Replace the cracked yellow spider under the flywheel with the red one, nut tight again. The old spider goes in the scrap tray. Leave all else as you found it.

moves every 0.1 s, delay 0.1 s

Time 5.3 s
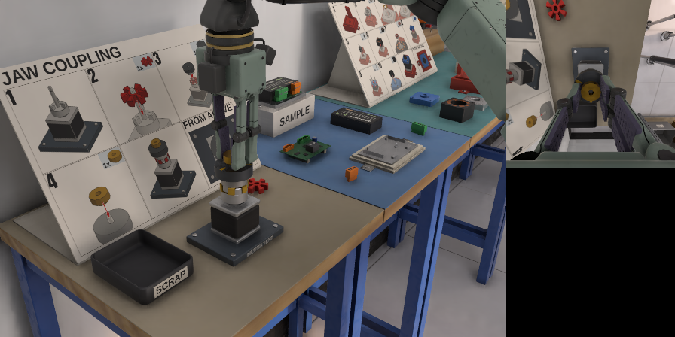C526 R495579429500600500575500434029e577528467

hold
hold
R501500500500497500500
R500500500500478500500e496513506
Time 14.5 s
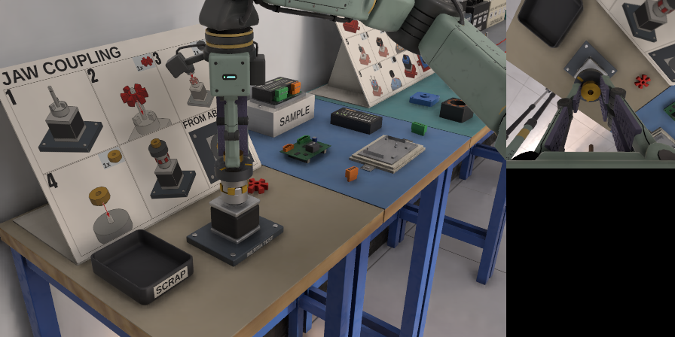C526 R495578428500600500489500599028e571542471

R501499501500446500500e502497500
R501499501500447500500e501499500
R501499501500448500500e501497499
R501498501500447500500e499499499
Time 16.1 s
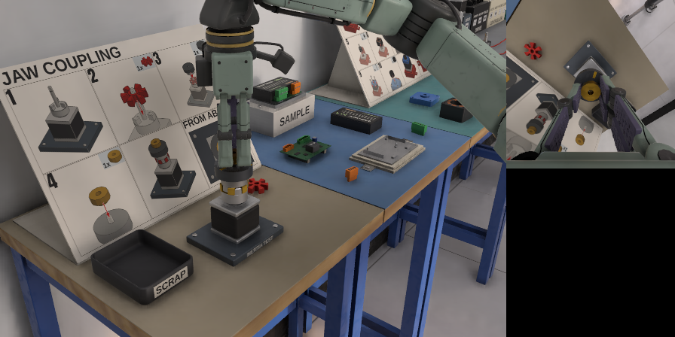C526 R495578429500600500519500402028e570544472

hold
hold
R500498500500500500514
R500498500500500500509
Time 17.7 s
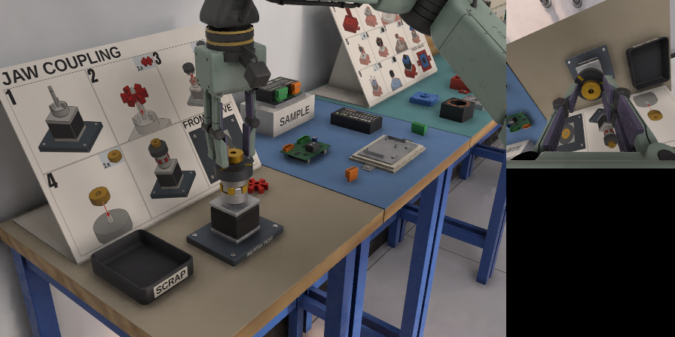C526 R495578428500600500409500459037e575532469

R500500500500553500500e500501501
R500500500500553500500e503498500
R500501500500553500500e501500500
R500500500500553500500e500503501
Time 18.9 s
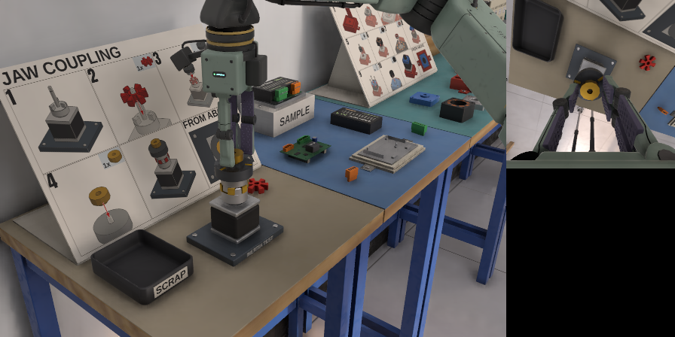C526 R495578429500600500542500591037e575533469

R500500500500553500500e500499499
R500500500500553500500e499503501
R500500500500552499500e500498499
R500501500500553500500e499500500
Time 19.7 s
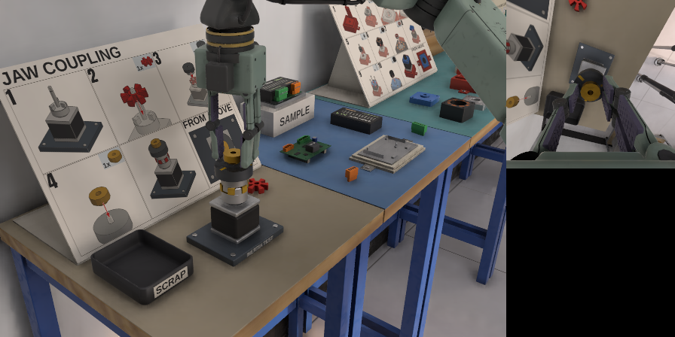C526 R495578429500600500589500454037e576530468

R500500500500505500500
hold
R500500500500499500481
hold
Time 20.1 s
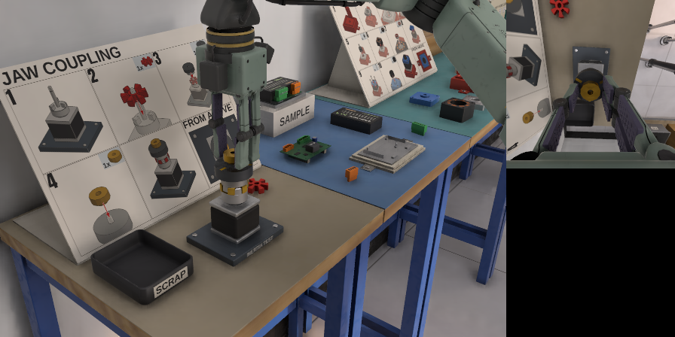C526 R495578428500600500579500439037e576531468

R500500500500500500500
hold
hold
hold
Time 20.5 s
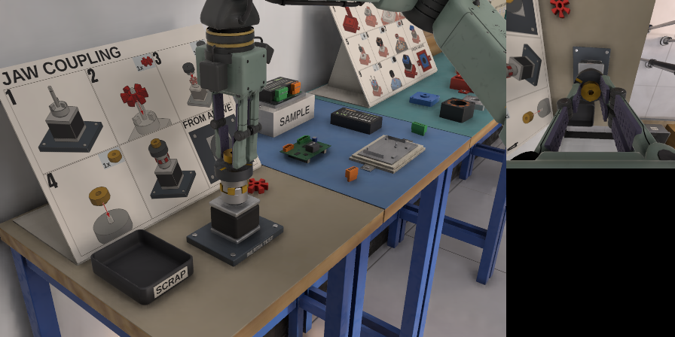C526 R495578429500600500579500439029e576532468

hold
hold
R500500500500488500500
R500500500500467500500e494515506
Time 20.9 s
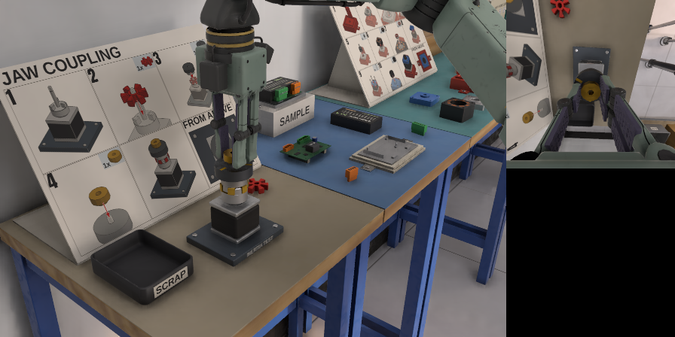C526 R495578429500600500579500439028e576532468

R500500500500452500500
R500500499500448500500
R501500499500448500500
R501500500500447500500e498507502
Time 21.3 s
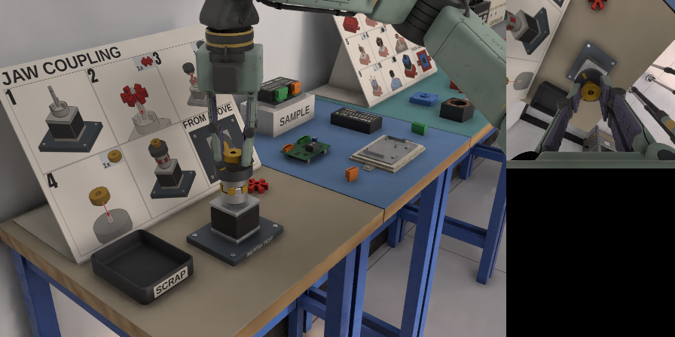C526 R495578429500600500600500498028e572538471

R501499500500447500500
R501499500500447500500e500501500
R501499500500447500500e500500500
R501499500500446500500e503497500
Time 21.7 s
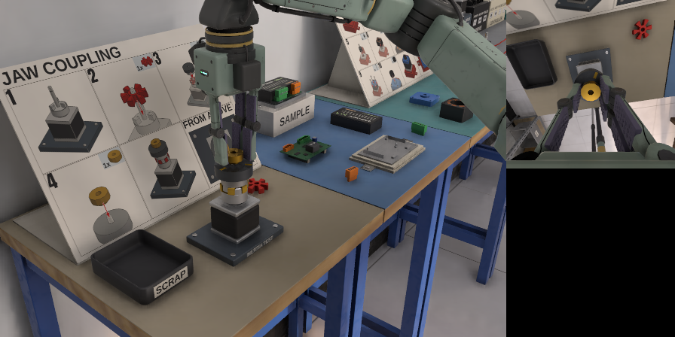C526 R495578429500600500571500571028e571541471

R501499500500447500500e501500500
R502499500500448500500e502498500
R501499501500448499500e500500500
R501499501500447499500e501496499
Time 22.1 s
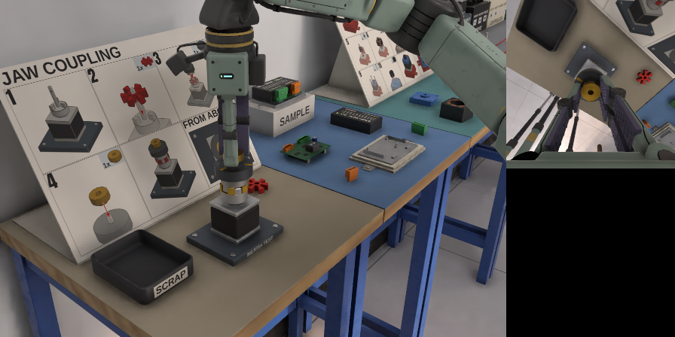C526 R495578428499600500498500600028e571541471

R501499501500446500500e501500500
R501499501500446500500e500502501
R501499501500448500500e500500500
R501498501500447500500e501498500
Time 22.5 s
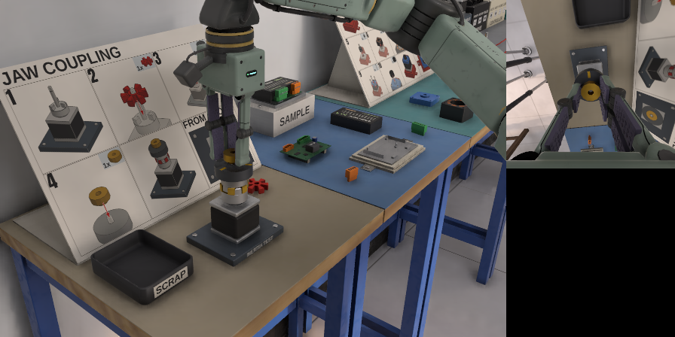C526 R495578428500600500426500567028e571541471

R501498501500447500500e502498500
R501498501500448500500e501497499
R500498501500448500500e500498499
R500498501500448500500e500499500
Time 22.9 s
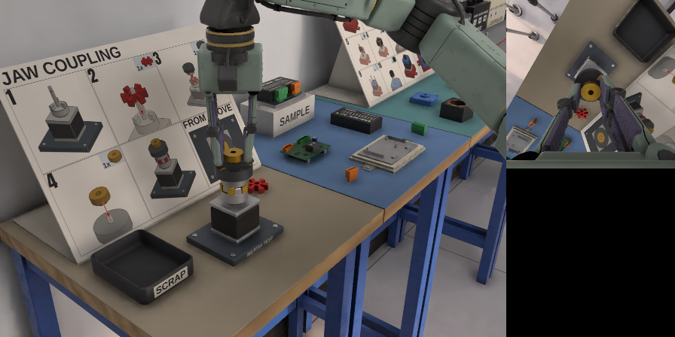C526 R495578428500600500400500493028e572541471

R500498501500446500500e500497499
R500498501500448500500
R500498501500447500500e500500500
R500498501500446501500
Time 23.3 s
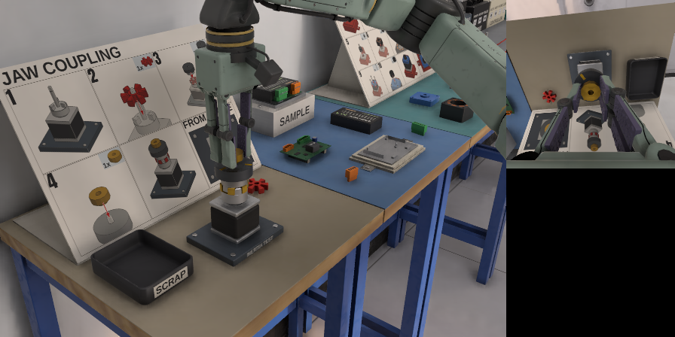C526 R496578428500600500435500424028e571542471

R500498501500447501500e502498500
R500498501500447500500e500498499
R500498500500458500500
R500498500500479500500
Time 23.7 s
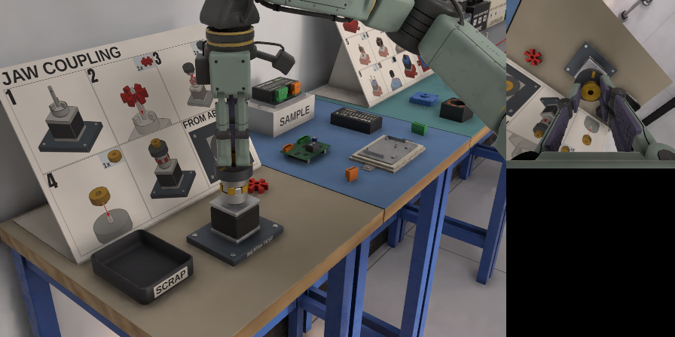C526 R496578429500600500510500401028e571542471

hold
hold
R500498500500500500514
R500498500500500500509
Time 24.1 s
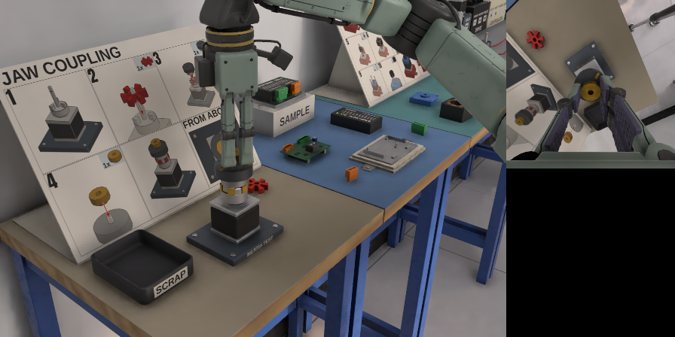C526 R495578429500600500528500404028e570543472

R500498500
hold
R500500500500504500500
R500500500500523500500
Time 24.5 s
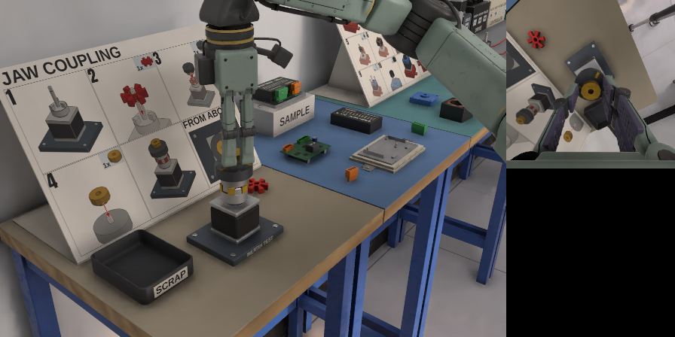C526 R495577429500600500529500404037e570543472

R500501500500543500500
R500500500500551500500
R500500500500553500500e510477494
R500500500500553500500
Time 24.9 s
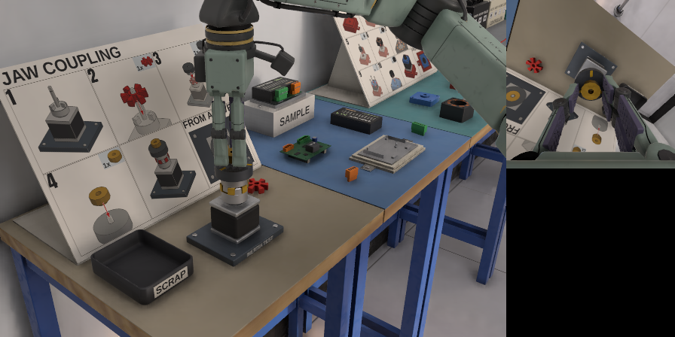C526 R495577428500600500476500403037e573538470

R500500500500553500500e504491497
R500500501500554500500e503496499
R500500501500553500500e501501501
R501500500500553500500e500502501
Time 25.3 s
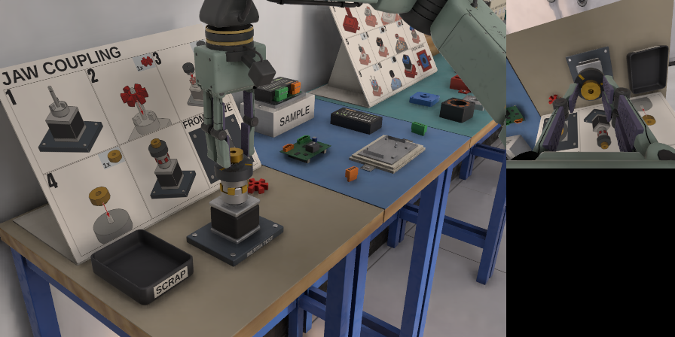C526 R495577429500600500413500450037e575532468

R500500499500552500500e500503501
R500500500500553500500e501498499
R500500500500553500500e501499500
R500500500500553500500e499503501
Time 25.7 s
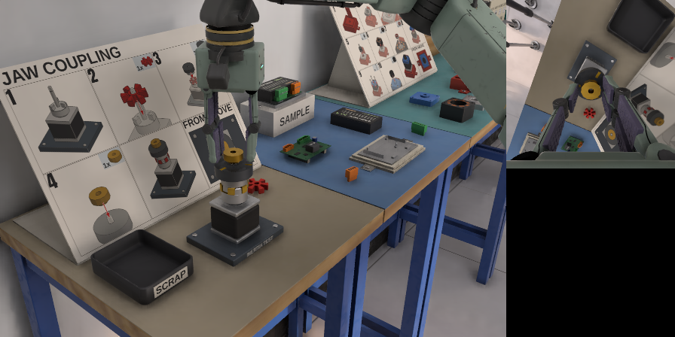C526 R495577429500600500404500529037e575532469

R500501500500553500500e500501500
R500501500500553500500e500500500
R500500500500553500500e500499500
R500500500500554500500e498503501
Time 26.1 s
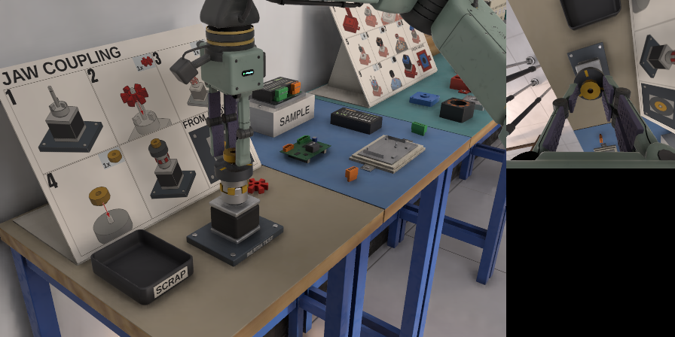C526 R496578429500600500454500589037e575533469

R500500500500554500500e500498499
R500500500500553500500e500500500
R500500500500553500500e500500500
R500501500500552500500e499502501
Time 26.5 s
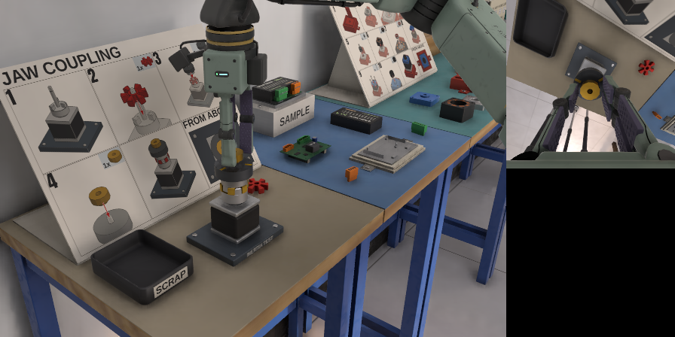C526 R495577429500600500534500594037e575533469

R500500500500553500500e500499499
R500500499500554500500e499501500
R500500500500553500500e500498499
R500500500500553500500e500499500
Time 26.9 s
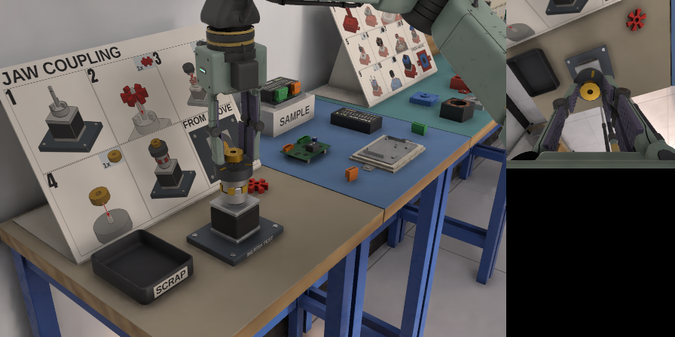C526 R495578429500600500591500541037e575533469

R500500500500553499500e501497499
R500500500500553500500e500499499
R500500500500549500500
R500500500500530500500
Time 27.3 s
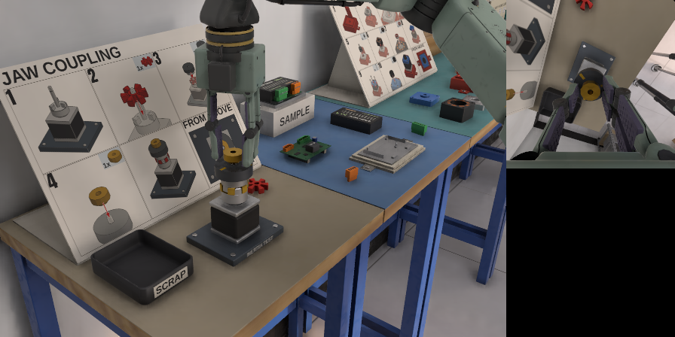C526 R495578428500600500593500462037e575532469

R500500500500511500500
hold
R500500501500500500481
hold
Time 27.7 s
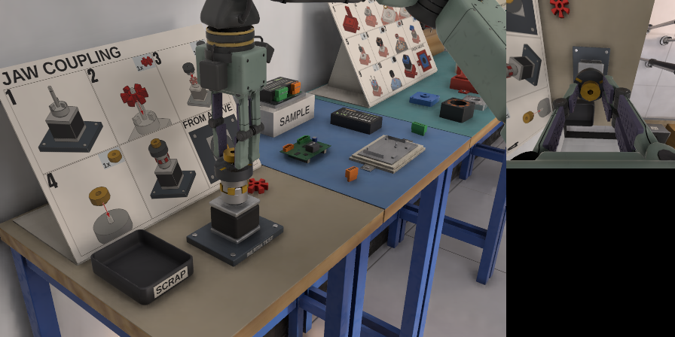C526 R495578429500600500579500439037e576529467

hold
hold
hold
hold
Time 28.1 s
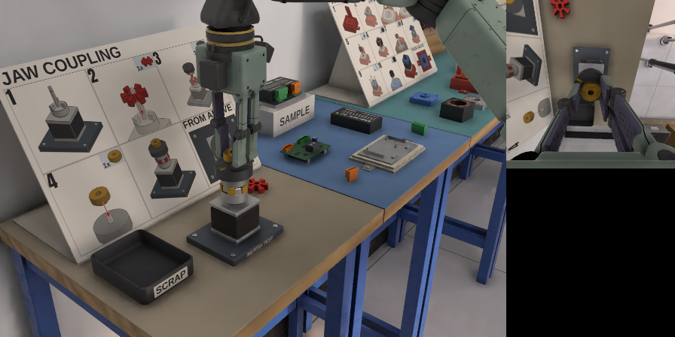C526 R495578429500600500579500439029e576529467

R500500499500496500500e498505502
R500500499500477500500e495512505
R500500499500457500500
R500500499500449500500
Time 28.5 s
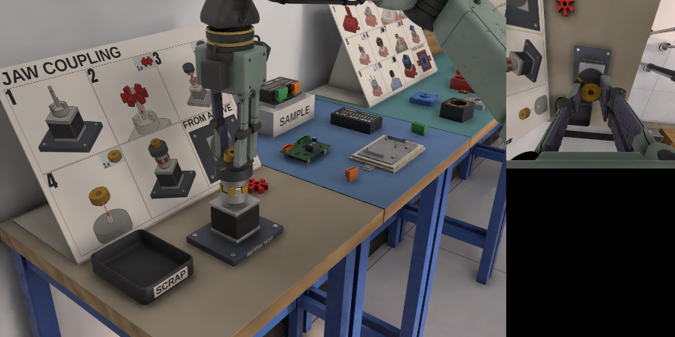C526 R495578429500600500587500451028e575532469

R501500499500448500500e491523507
R501500499500447500500
R501500499500447500500e497507502
R501500499499446500500
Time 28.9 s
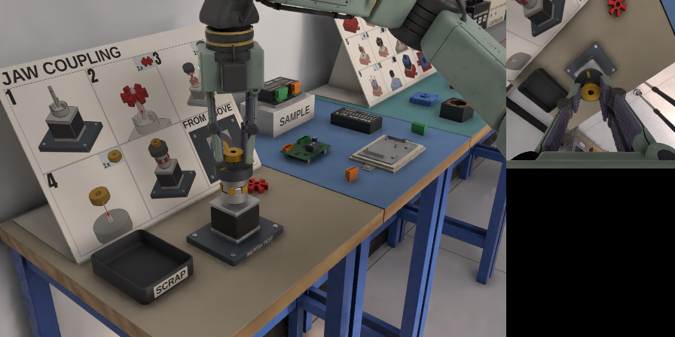C526 R495578429500600500597500526028e572540471

R501500500500446500500e500501500
R502500500500445500500e502499500
R502500500500446500500e502498500
R502499500500446499500e500500500
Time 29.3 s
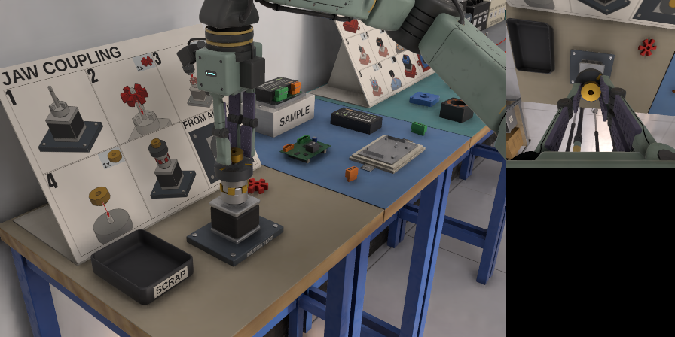C526 R495578428499600500547500588028e571541471

R502499500500445499500e501497499
R502499501500447499500e501499500
R502499501500447500500e501499500
R501499501500447500500e500500500
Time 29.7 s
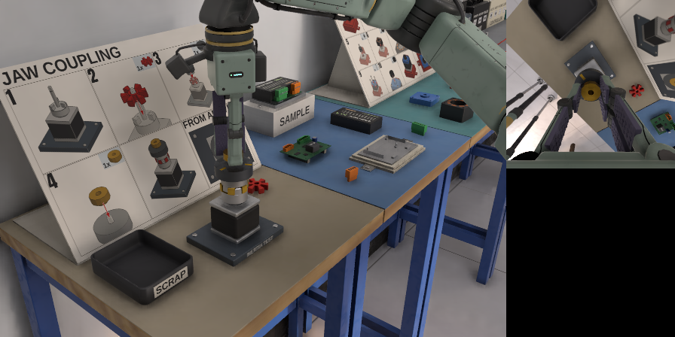C526 R495578428500600500468500595028e571541471

R501499501500446500500e497503500
R501499502500447500500e500500500
R501499502501447500500e500499500
R501499502501448500500e501497499
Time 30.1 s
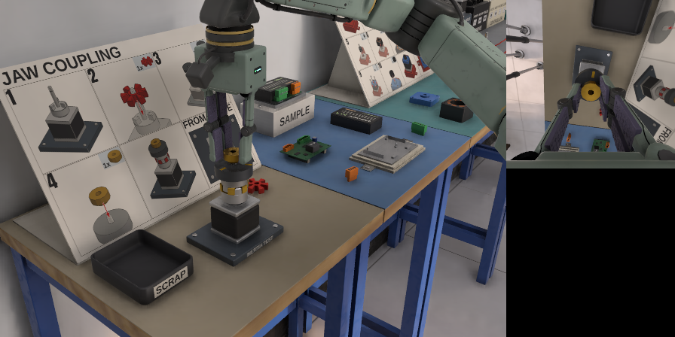C526 R495578428500600499410500543028e571541471

R500499502500447500500e499499499
R500498502500447500500e501497499
R500498502501446500500e499498499
R500498501501447501500e501497499
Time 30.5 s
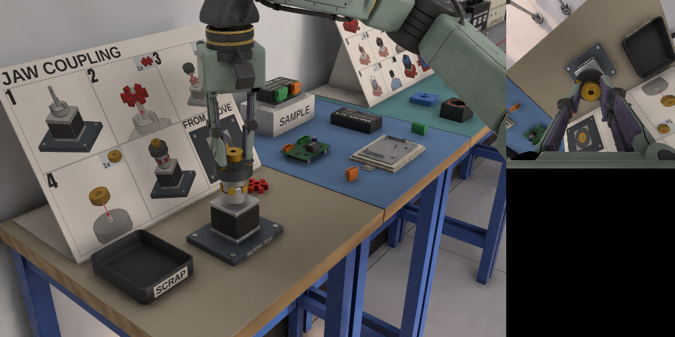C526 R495578428500600499406500465028e571541471

R500498501500447501500
R500498501500447500500e500499500
R499498501500447500500e500499500
R499498501500447501500
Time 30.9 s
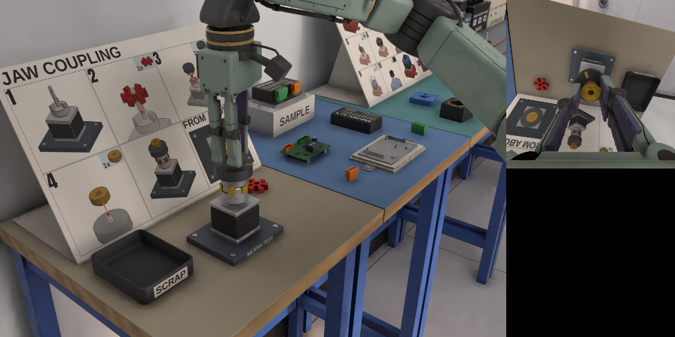C526 R496578428500600500460500408028e571541471

R499498500500450501500e499502500
R500498500500469500500e503492498
R500498500500489500500
hold
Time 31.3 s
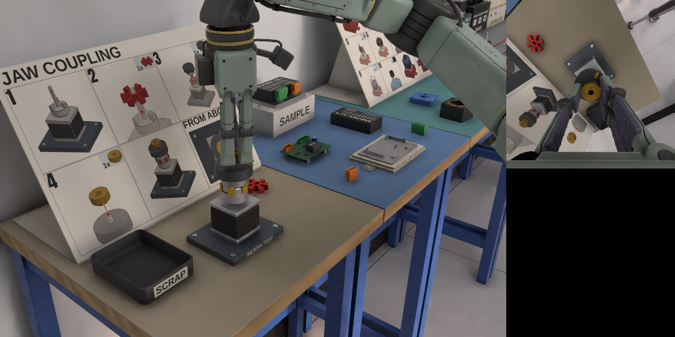C526 R496577429500600500525500403028e571542471

hold
R500498500500501500514
R500498500500501500509
hold
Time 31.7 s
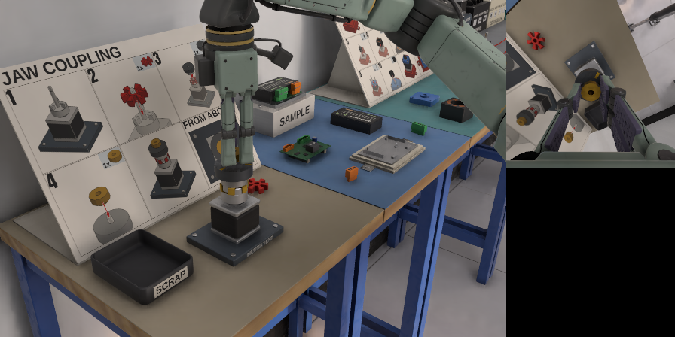C526 R496577429500600500527500404028e571542471

hold
R500500500500503500500
R500500500500521500500
R500501500500540500500
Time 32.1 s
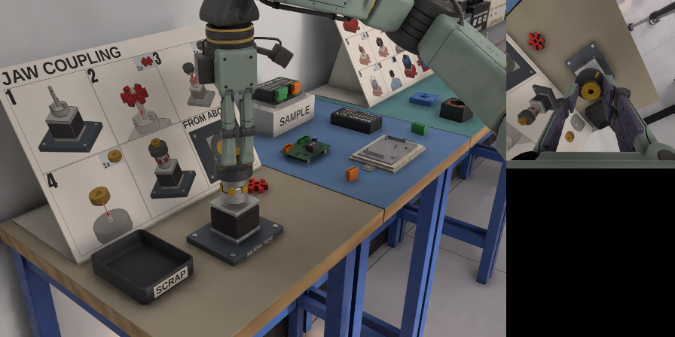C526 R495577429500600500525500403037e571541471

R500500500500549500500
R500500500500550500500e509479494
R500500500500551500500
R500500500500550500500e504495499
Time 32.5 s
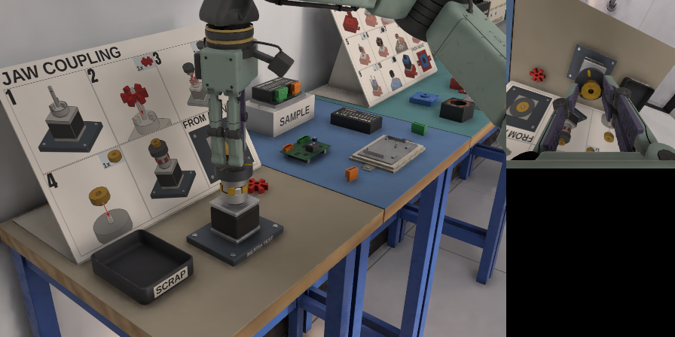C526 R495577429500600500458500409037e574534469

R500500500500551501500e499507503
R500501500500551500500e500502501
R500500500500550500500e500500500
R500500500500550500500e501500500
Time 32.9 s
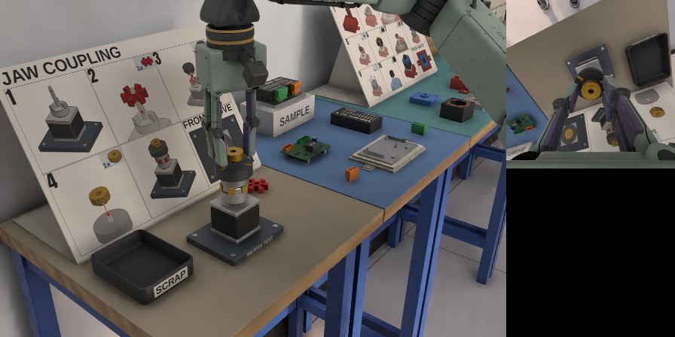C526 R495577429500600500407500464037e575533469

R500501500500550500500e500501501
R500500500500551500500e501499500
R500500500500550500500e500500500
R500500500500551500500e501499500
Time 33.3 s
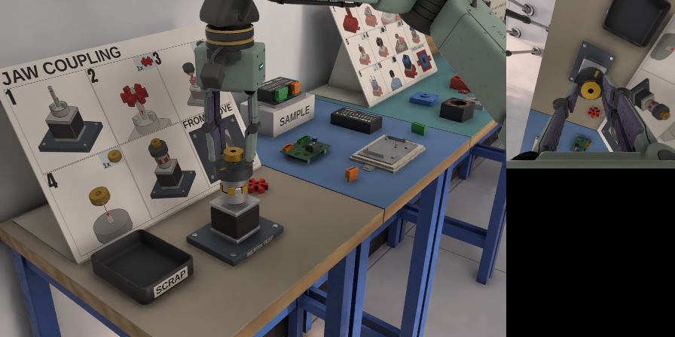C526 R495577429500600500407500538037e575532469

R500500500500551500500e500500500
R500500500500551500500e501499500
R500500500500551500500e500501500
R500500500500550500500e501500500
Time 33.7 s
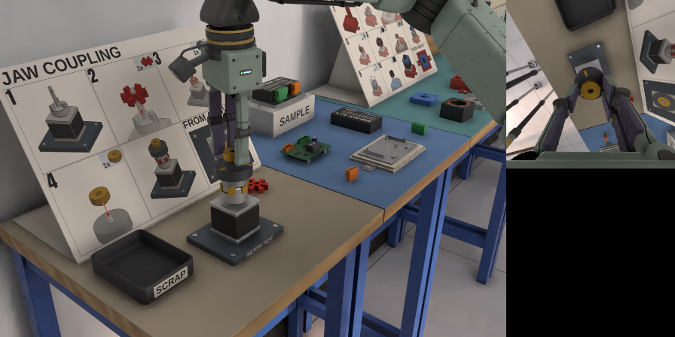C526 R495577429500600500460500592037e575532469

R500500500500550500500e499504502
R500500500500550500500e500500500
R500501500500551500500e499502500
R500500500500551500500e501498499
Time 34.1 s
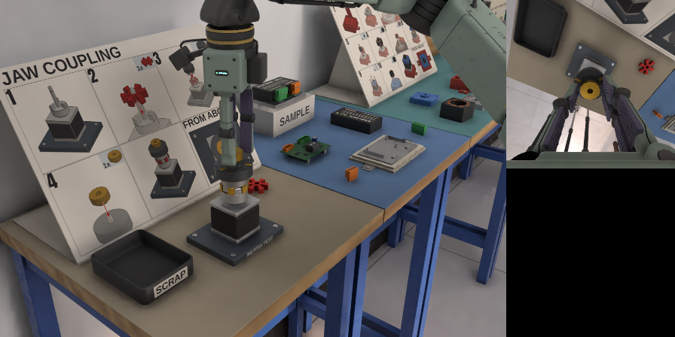C526 R495577429500600500534500594037e575533469

R500500500500550500500e499500500
R500500500500551500500e500498499
R500501500500550500500e499502501
R500500500500547500500e500499500
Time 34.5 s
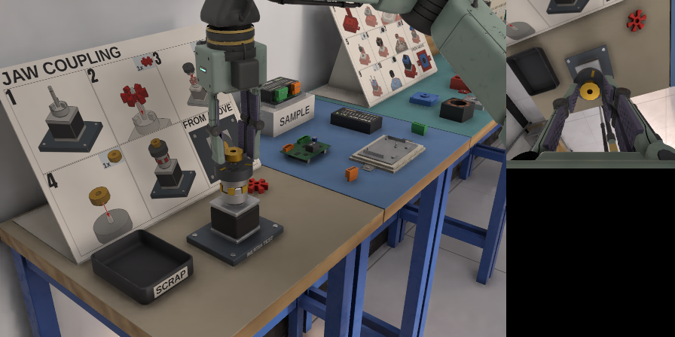C526 R495577429500600500590500543037e575532469

R500500500500529500500
R500500500
R500500500500501500500
R500500500500500500481
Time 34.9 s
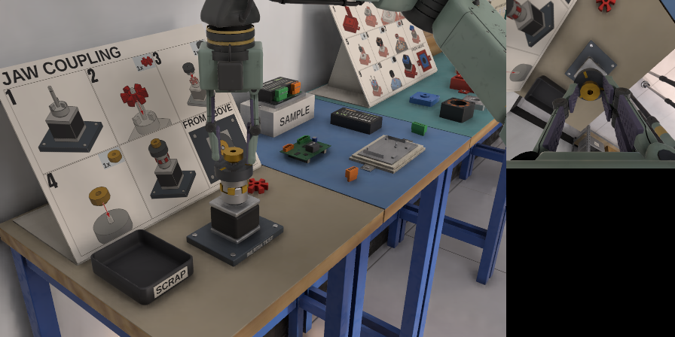C526 R495577429500600500600500500037e575532469

hold
hold
hold
hold
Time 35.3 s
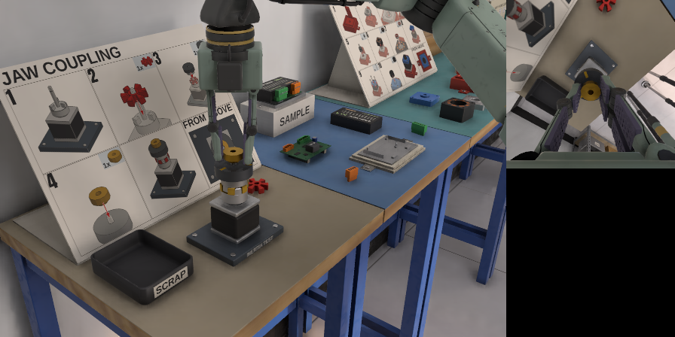C526 R495577429500600500600500500029e575532469

hold
R501500500500497499500
R501500500500479499500
R501500500500460500500
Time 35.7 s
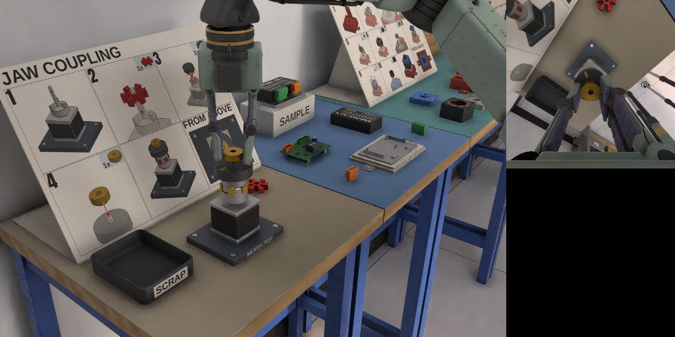C526 R495577429500600500600500501028e575532469

R501500500500452500500
R501500500500450500500e491520505
R501500500500451500500
R501500500500451500500e497506501
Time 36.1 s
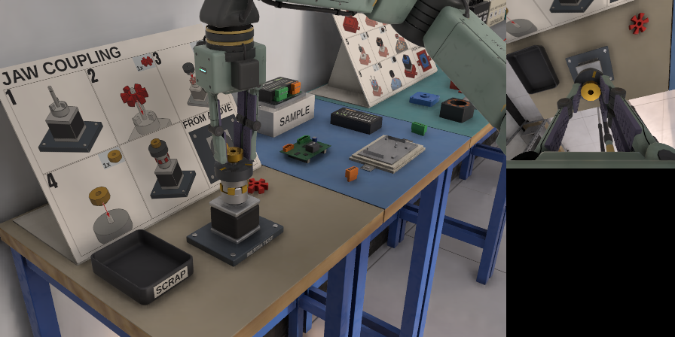C526 R495577429500600500578500563028e572539471

R501499500500451500500
R501499500500450500500e501497499
R501499500500449500500
R501499501500450500500e501498500
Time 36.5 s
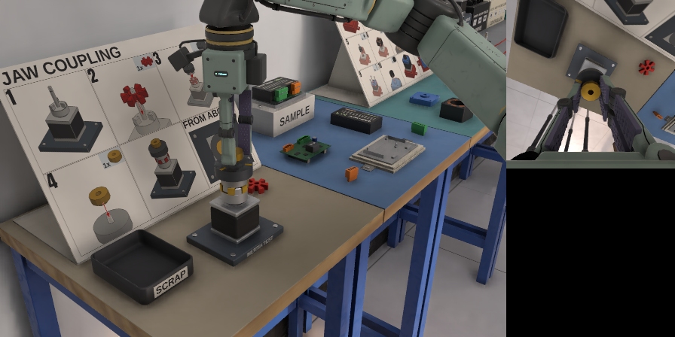C526 R495577428500600500515500599028e571541471

R501499501500450500500e501498500
R501498501500451500500e499501500
R501498501500451500500e500498499
R501498501500451500500
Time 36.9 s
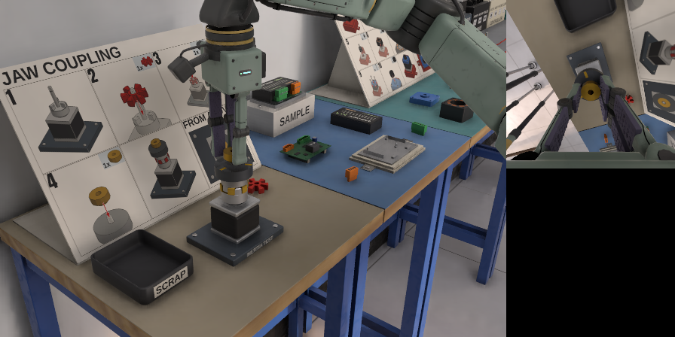C526 R495577428500600500444500583028e571541471

R501498501500451500500e500498499
R501498501500454500500
R501498501500472500500
R500500501501490500500
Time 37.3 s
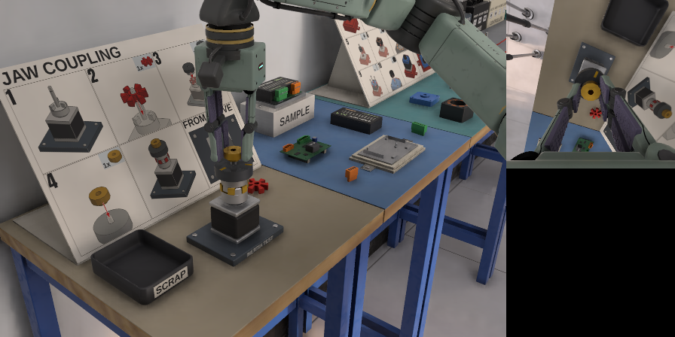C526 R495577428500600500403500524028e571541471

R500500501
R500500501500500500500
hold
R500499501
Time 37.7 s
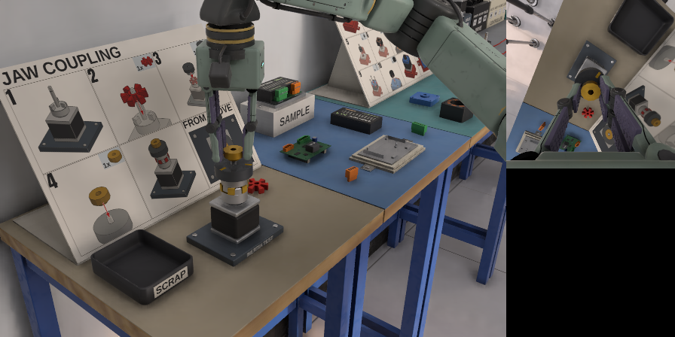C526 R495577428500600500401500515028e571542471

R500495501
R500491501
R500489500
R500490499
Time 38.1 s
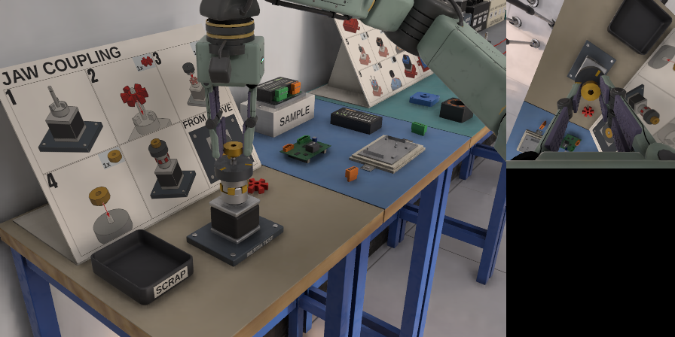C526 R495575429500600500401500516028e571541471

R500493499
hold
R500500500
hold
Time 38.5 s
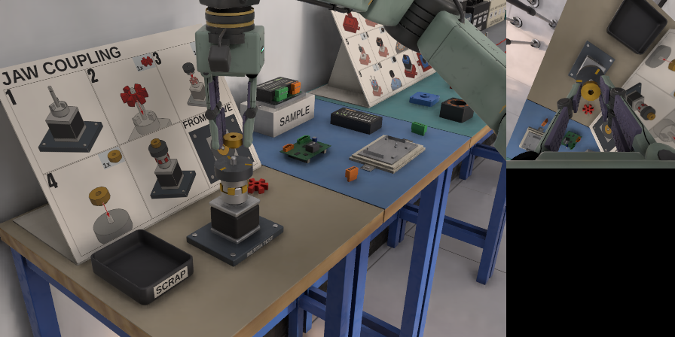C526 R495572429500600500401500515028e570540470

R500500499500501500500
R499501492500506500500
R498502483500511500500
R498503477500515500500
R498503474500517500500
